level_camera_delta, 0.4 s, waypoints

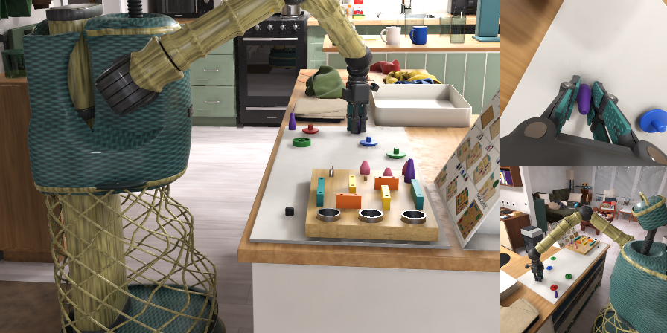R 346 529 2129, 0 100 0, 23 0 -97, 22. Base. Camera 562, -1 30 95, 100 2 0

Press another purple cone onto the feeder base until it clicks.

R500495500500500500478 B500500500
